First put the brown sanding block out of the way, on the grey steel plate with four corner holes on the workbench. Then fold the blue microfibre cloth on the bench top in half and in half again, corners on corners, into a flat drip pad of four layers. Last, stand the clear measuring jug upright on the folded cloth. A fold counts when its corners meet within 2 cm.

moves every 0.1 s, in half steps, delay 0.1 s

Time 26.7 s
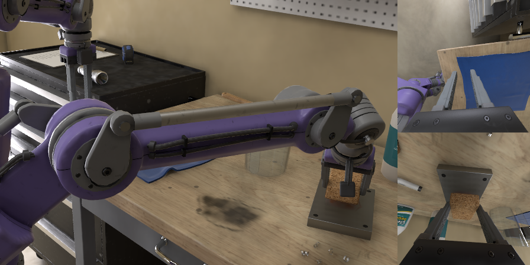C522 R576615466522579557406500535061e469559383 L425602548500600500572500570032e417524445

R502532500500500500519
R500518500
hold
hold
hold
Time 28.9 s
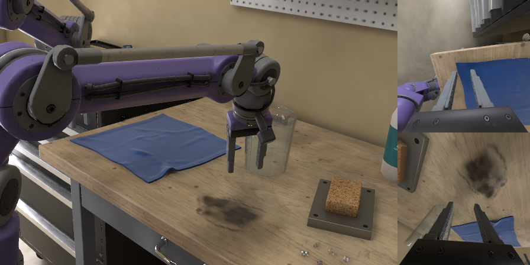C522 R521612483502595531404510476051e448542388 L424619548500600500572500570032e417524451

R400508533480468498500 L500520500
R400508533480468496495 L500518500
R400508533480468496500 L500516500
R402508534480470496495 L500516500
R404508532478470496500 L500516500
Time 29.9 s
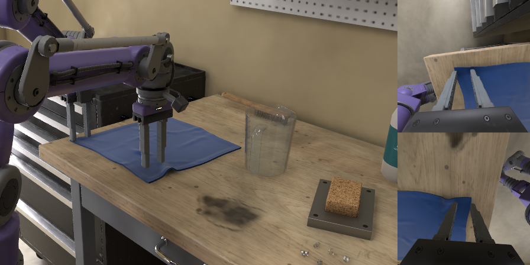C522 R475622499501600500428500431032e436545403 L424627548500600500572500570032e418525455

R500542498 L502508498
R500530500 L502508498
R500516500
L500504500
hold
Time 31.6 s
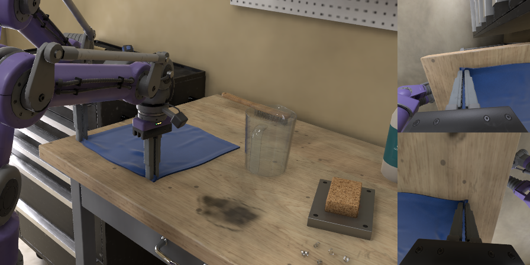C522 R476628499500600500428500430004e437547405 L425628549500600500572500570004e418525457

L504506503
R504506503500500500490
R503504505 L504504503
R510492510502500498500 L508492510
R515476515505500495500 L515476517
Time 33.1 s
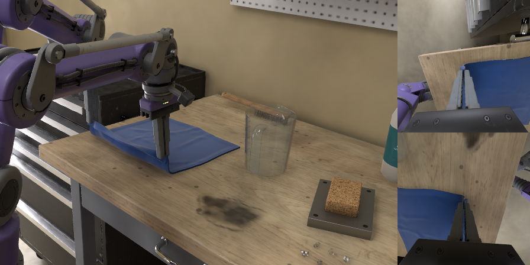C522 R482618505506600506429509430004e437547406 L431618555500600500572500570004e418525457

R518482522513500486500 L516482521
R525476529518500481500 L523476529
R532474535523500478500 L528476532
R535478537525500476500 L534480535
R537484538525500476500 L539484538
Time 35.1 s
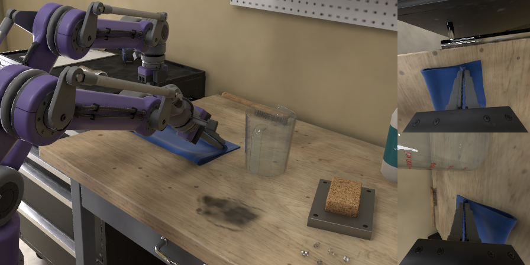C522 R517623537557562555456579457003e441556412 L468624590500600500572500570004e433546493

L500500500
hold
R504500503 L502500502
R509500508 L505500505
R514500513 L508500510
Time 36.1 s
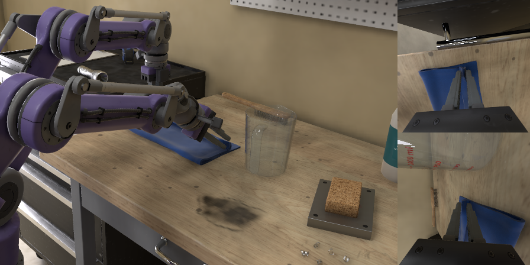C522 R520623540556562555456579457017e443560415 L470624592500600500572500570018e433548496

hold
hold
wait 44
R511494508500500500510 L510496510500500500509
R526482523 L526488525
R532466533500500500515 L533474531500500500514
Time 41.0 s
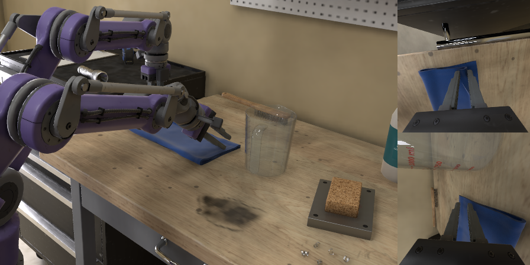C522 R522621542557562555456579457017e443563416 L471623594500600500572500570020e435551498

R527450528 L528458526
R512440500503504505504 L514454513500492500500
R491438464506512511500 L501464496500482500500
R475442438507516516506 L494480489500472500500
R467450428508518520500 L494490489500466500500
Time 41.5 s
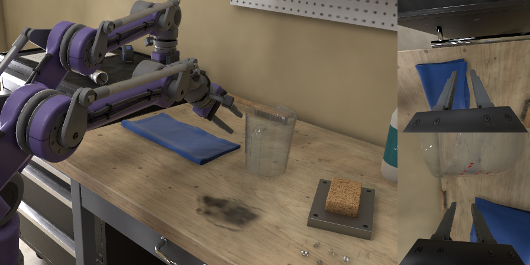C522 R524607541556564553449577461042e442558413 L476613597500600500565501576032e436554501

R467458426508518522505 L494494491500466500500
R469460427506518522500 L494496491500466500500
R469458427506520520505 L492498488502464500500
R467458426506520520500 L492498488502464500500
R467460426506518522505 L492498486500464500500
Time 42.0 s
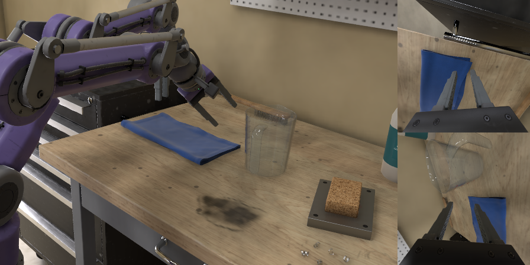C522 R515595521552570548429567478052e436540396 L474612594500600500536500593032e434550497

R469462427508518522500 L492498486498464500500
R472464425508520522505 L492498488500466500503
R474468424506520522500 L490498488500466500500
R476472422506518522500 L491500486500464500500
R479476420506518522500 L492500486500464500500
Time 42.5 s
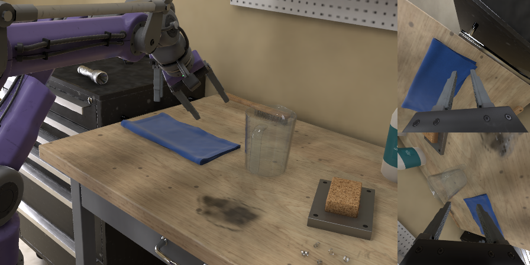C522 R507585500545577545415552496062e430530378 L471612591500600500503500600035e433546494

R483482419506518520500 L492498486500466500500
R488490416508518520500 L492498488500466500500
R499496420508518522500 L492498488500464500500
R515500434506520522500 L492498488500464500500
R531500455506520522500 L492500488500464500500
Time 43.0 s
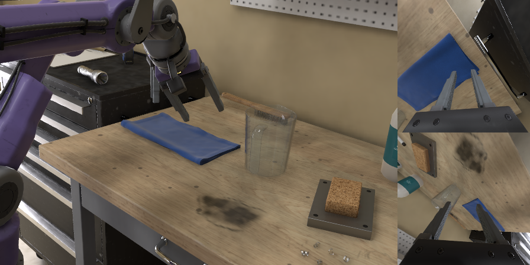C522 R504582478537582544407534515062e424525363 L469611587500600500469500595035e432542490

R541500475508520522500 L492502490500464500500
R549502491508520522500 L493502493500466500500
R556502507506520522500 L493500493498466500500
R560502518506518522500 L493502493498466500500
R560502526506516520500 L495504495500466500500
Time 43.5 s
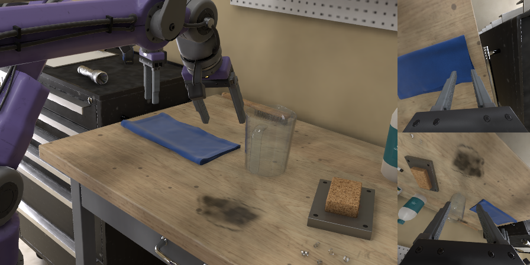C522 R517582474528586543407512535062e432529371 L467611585500600500440500580035e431540487

R554500525505514515500 L491512496500472500500
R545500521504512511500 L482524497500486500500
R529500516503508507500 L482526497
R513500509
R502500500502500500500
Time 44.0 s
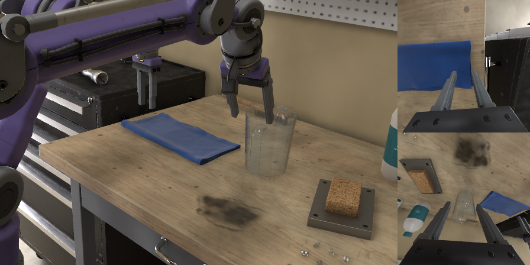C522 R529582480522587544411500545062e441535380 L464616584500600500428500569035e430539486

R500500498
hold
hold
L506522501500502500500
L512542500
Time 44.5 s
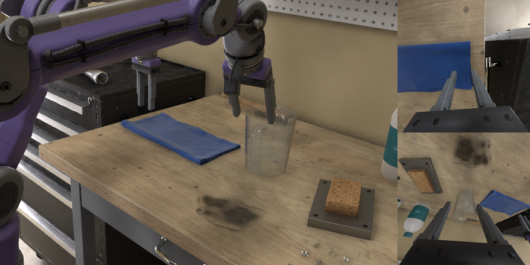C522 R529582479522587545410500545062e441535379 L464616584500600500428500569035e430540487

L514546501500504500500
L510540500
L504532501
L502524498500500500492
L503514496
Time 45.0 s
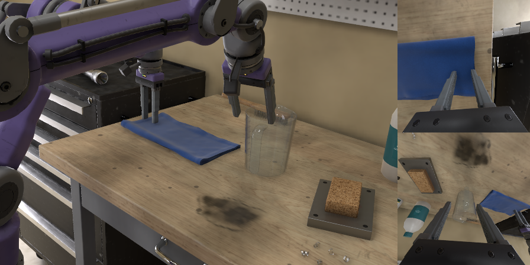C522 R529582479522587545410500545062e441534379 L467627584500600500429500571035e432542489

L505508495500500500490
L507506495500500500490
L507506495500500500490
L507506495500502500491
L507506493498502500492
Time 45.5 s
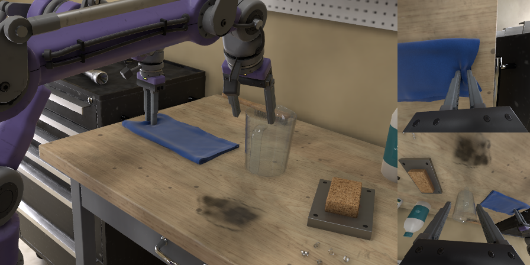C522 R529582479522587545410500545062e441534379 L468628582500600501429500571010e432541488

L507506493498500500495
L507506495
L507506497
L505504497
L510492492500500500500
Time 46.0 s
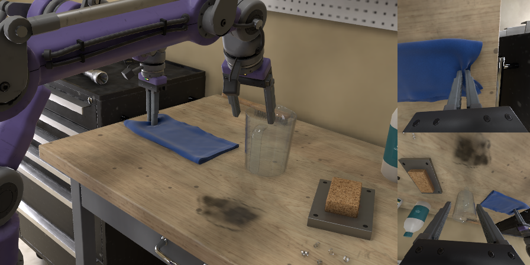C522 R529582479522587545410500545062e441535379 L469628581500600500430500571007e432541487

L515476487502500502500
L515464485
L515460485
L513466486
L512472488502500500500
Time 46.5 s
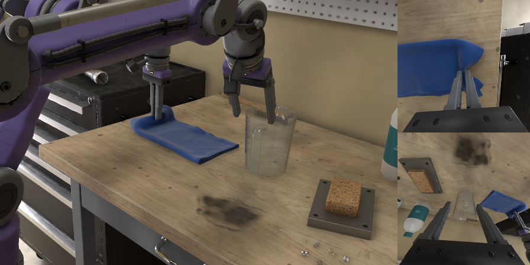C522 R529582479522587545410500545062e441535379 L473619577499600501430499571007e433539483

L507484493
hold
hold
hold
L500500500
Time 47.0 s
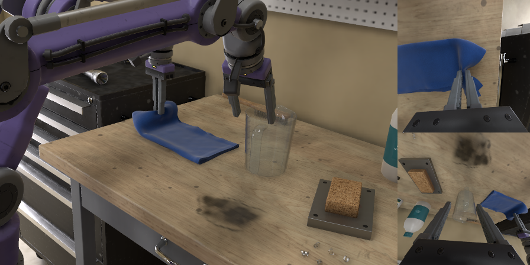C522 R529582479522587545410500545062e441535379 L474617577499600502429498571007e432538482

hold
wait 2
L512484488502500502500
L528468473503500505500
L543460457505500507500
L550460451507498507500
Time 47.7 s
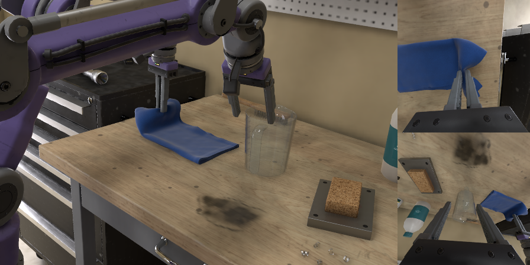C522 R529582479522587545410500545062e441535379 L478613573497600503429495571007e433536478

L555472446509498508500
L558488442509498508500
L560510442509496508500
L560526444509496508500
L553536449507496507500
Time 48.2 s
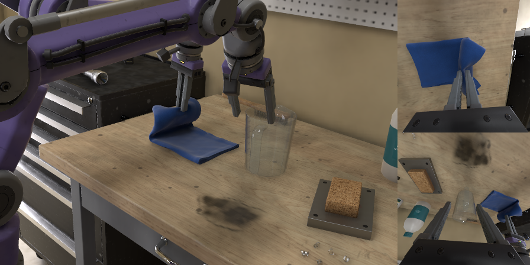C522 R529582479522587545410500545062e441535379 L493610557489599511428485568007e437534469

L545538456505496507500
L540536463503496505500
L535532466
L530528471500498500500
L525526476
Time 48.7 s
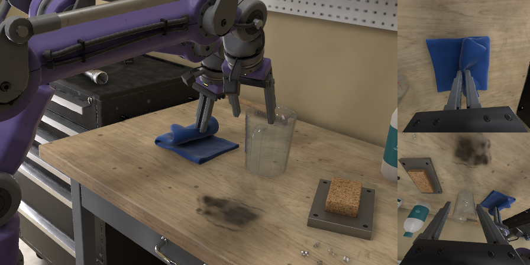C522 R529582479522587545410500545062e441535379 L505619546485598514427479565007e441535467

L517516485500498500500
hold
hold
hold
hold
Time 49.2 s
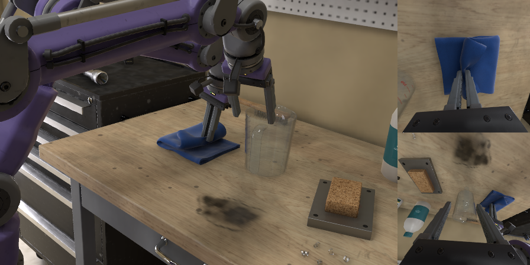C522 R529582479522587545410500545062e441535379 L508622543484598514427479565007e442536467

L500500500500500500517
hold
hold
hold
L505498495496500497505
L515494487491500492500
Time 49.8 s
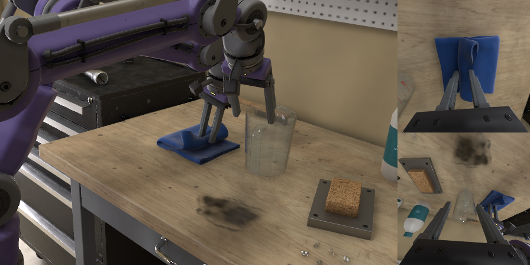C522 R529582479522587545410500544062e441535379 L508622543485598513426480565029e442536467

L523490478487500485509
L530484471481500480500
L531472476483502482511
L529456489490504490500
L525450499495504495507
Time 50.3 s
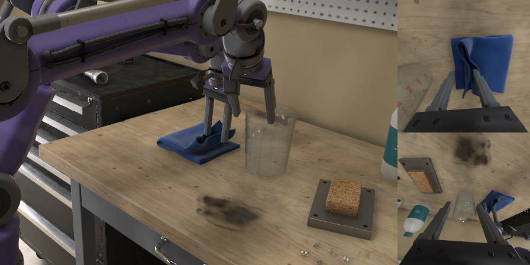C522 R529582479522587545410500545062e441535379 L515617537498600500426498567049e441536467

L518454503498504498500
L511468504500504498500
L504486503
hold
hold
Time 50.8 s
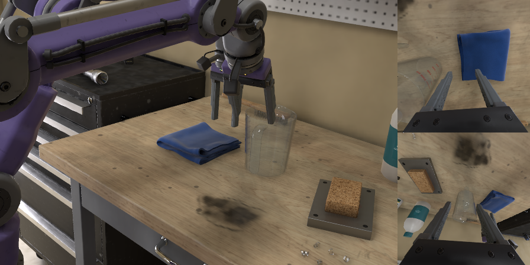C522 R529582479522587545410500545062e441535379 L518608538500600499428500569056e442536468

hold
R502504511 L483496515
R504510519 L463492534
R506512524 L446490549
R506512524 L434490558
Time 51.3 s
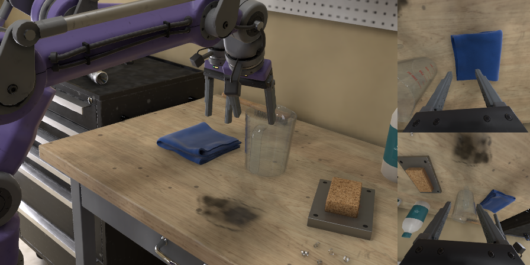C522 R530584483522587545410500545062e443536382 L511607545500600499428500569056e440535469

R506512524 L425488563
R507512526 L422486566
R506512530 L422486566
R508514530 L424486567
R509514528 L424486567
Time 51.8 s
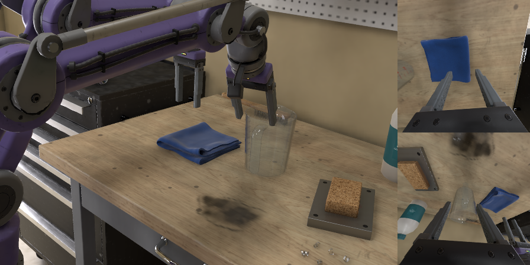C522 R532588491522587545410500545062e446541388 L488602564500600499428501569056e435535475

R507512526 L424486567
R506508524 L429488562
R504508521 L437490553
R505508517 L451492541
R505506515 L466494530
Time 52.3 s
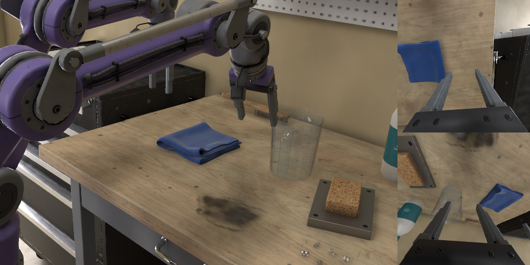C522 R533590496522587545410500544062e449546393 L472600578500600499428501569056e431538483

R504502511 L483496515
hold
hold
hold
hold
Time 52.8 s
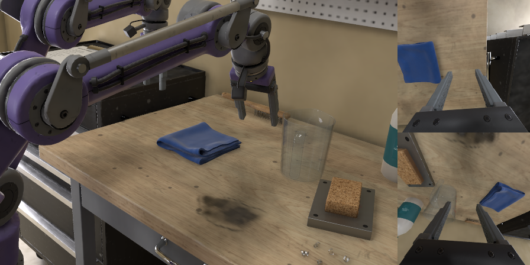C522 R534590498522587545410500544062e450547394 L470599580500600499428500569056e431538484

R522500492502498498500
R546498484507498495500
R563496480511496496500 L502500500
R570496477513494494500
R571506479513496494500
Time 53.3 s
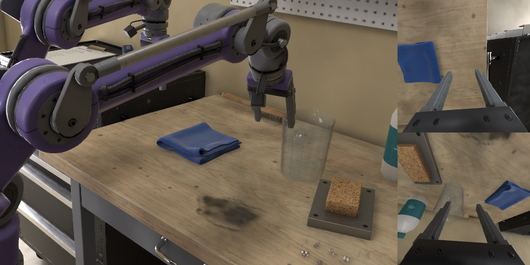C522 R546590493523583551409500542062e455550393 L470599580500600499428500569056e431538484

R564518484511496494500
R542538496
R521556506
R510564510
R506562511
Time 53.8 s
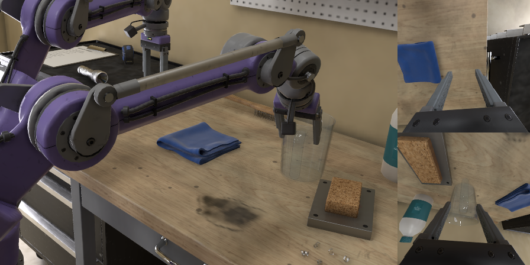C522 R556601493524579556408500540062e460555393 L470599580500600499428500569056e431539484

R504554511
R502542509500500500500
R501524504
hold
hold
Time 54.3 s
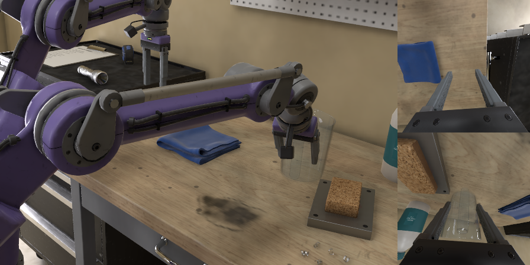C522 R557610494525579556408500540062e461556394 L470599580500600499428500569056e431539484

hold
R500500500500500500460
R500500500500500500460
R500500500500500500460
R500500500500500500460
R500500500500500500461
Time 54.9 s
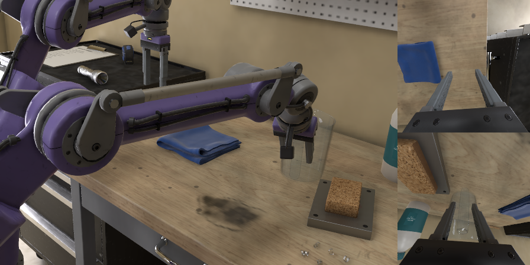C522 R557610494525579556408500540025e461556394 L470599580500600499428500569056e431539484

hold
hold
hold
R498486498
R495464495
R493450495 L498500500
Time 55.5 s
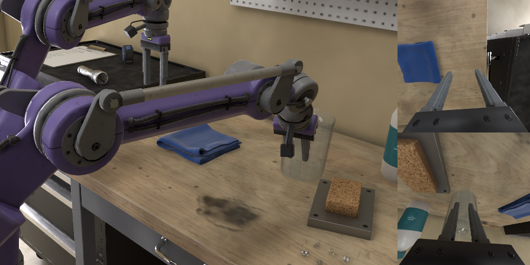C522 R557607494524579556408500540022e461556393 L470599580500600499428500569056e431539484

R493448495
R495460495
hold
R500496500
hold
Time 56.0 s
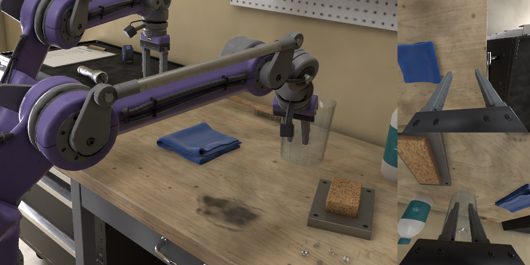C522 R556599493524579556408500540022e460554393 L470599580500600499428500569056e431538484

hold
R479498512
R458498526
R437496539
R424494544
R417492549
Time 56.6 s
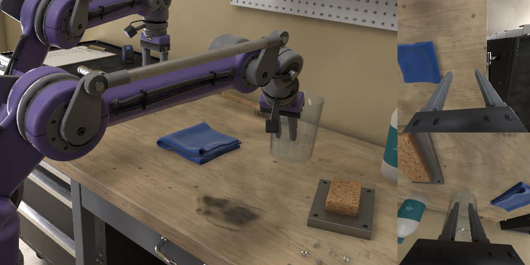C522 R545598499525579556408500540022e453549393 L470599580500600499428500569056e431538484

R414492553
R412494554
R412494552
R412494552502498500500
R414494553
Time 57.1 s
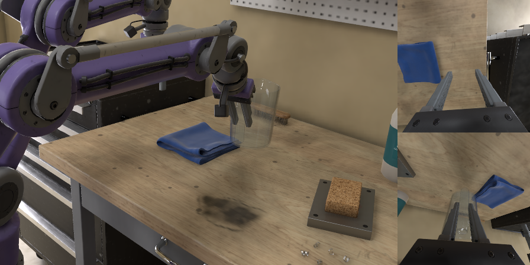C522 R522597514525579556408500540022e444544395 L470599580500600499428500569056e431538484

R414494553
R415496551
R424508544
R440524535
R468534520
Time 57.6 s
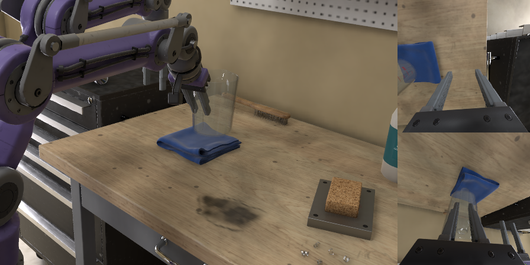C522 R500598527524579556408500540022e438543400 L470599580500600499428500569056e431538484

R491536506
R498530500
R500522500
R500510500
hold
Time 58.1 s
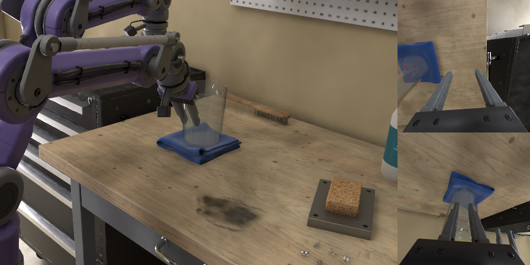C522 R497606529524579557408500539022e438544400 L470599580500600499428500569056e431538484

hold
hold
R500502500498502500534
hold
R500502500500500500500
hold
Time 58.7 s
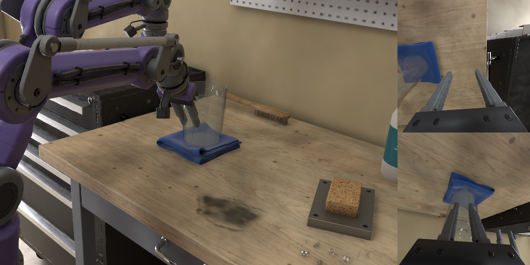C522 R497606529525579556408500540037e438544400 L470599580500600499428500569056e431538484

hold
hold
R497486495
R494462487
R489444473
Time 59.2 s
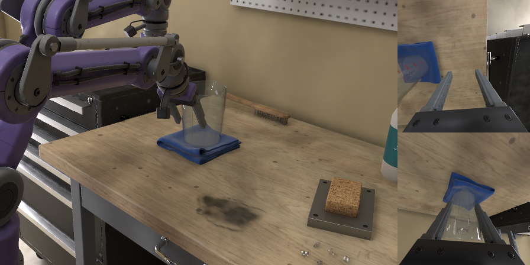C522 R497604528525579556408500540056e437542399 L470599580500600499428500569056e431538484

R483438464
R478436455
R474438444
R474446444
R478458455
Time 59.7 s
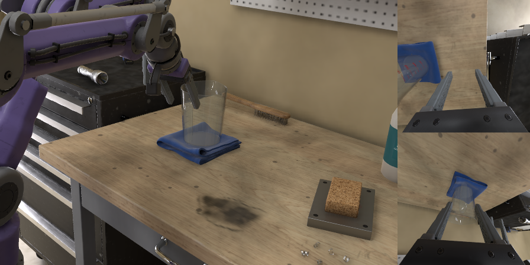C522 R491587516525579556408500540056e431533385 L470599580500600499428500569056e431538484

R485474473
R494490489
hold
hold
hold
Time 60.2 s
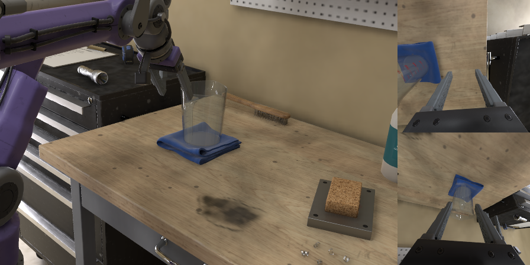C522 R488582511525579556408500540056e429531381 L470599580500600499428500569056e431538484

hold
hold
hold
hold
hold
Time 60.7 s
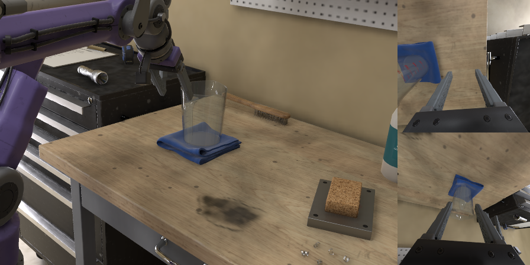C522 R488582511525579556408500540056e429531381 L470599580500600499428500569056e431538484

hold
hold
hold
hold
hold
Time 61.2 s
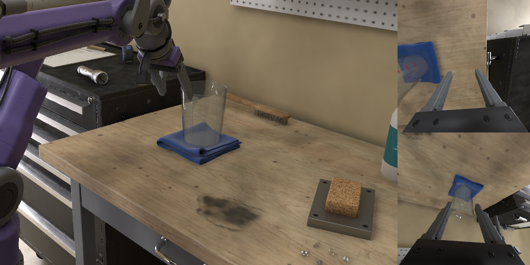C522 R488582511525579556408500540056e429531381 L470599580500600499428500569056e431538484

done
